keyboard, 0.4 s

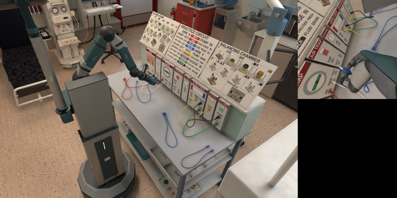R 61 902 1348, 43 36 82, 60 57 -56, 1, tips 20 34 107, 19 55 107, 6 45 63. Base. Camera 1978, 0 64 77, 100 0 0

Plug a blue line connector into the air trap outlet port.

> d46 f57 w11 k7 q2 j10 x1
